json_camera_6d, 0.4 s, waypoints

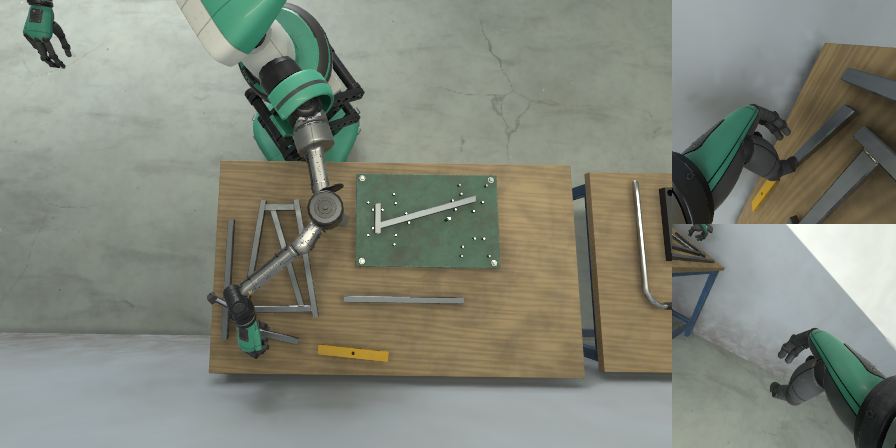R -832 -506 1102, -5 53 85, -9 84 -53, 40, tips 15 19 124, 24 74 125, 6 74 125, -10 40 66, -21 39 59. L -219 342 1093, 41 26 87, 24 -96 17, 35, tips 15 -21 124, 24 -72 125, 6 -72 125, -10 -40 66, -21 -39 59. Base. Camera 1200, 0 -12 -99
{"right": {"position": [-0.832, -0.506, 1.102], "rotation": [0.995, 0.100, -0.009, -0.090, 0.843, -0.530], "gripper": 0.040, "thumb": [0.015, 0.019, 0.124], "index": [0.024, 0.074, 0.125], "middle": [0.006, 0.074, 0.125], "ring": [-0.010, 0.040, 0.066], "little": [-0.021, 0.039, 0.059]}, "left": {"position": [-0.219, 0.342, 1.093], "rotation": [-0.879, -0.145, 0.454, 0.244, -0.955, 0.168], "gripper": 0.035, "thumb": [0.015, -0.021, 0.124], "index": [0.024, -0.072, 0.125], "middle": [0.006, -0.072, 0.125], "ring": [-0.010, -0.040, 0.066], "little": [-0.021, -0.039, 0.059]}, "base": [0.000, 0.000, 0.000]}

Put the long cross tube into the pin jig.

{"right": {"position": [-0.832, -0.506, 1.103], "rotation": [0.995, 0.100, -0.009, -0.090, 0.843, -0.530], "gripper": 0.040, "thumb": [0.015, 0.018, 0.124], "index": [0.024, 0.075, 0.125], "middle": [0.006, 0.075, 0.125], "ring": [-0.010, 0.041, 0.065], "little": [-0.021, 0.039, 0.060]}, "left": {"position": [-0.221, 0.349, 1.148], "rotation": [-0.878, -0.153, 0.454, 0.253, -0.953, 0.168], "gripper": 0.036, "thumb": [0.015, -0.022, 0.124], "index": [0.024, -0.072, 0.125], "middle": [0.006, -0.072, 0.125], "ring": [-0.010, -0.040, 0.066], "little": [-0.021, -0.039, 0.059]}, "base": [0.000, 0.000, 0.000]}
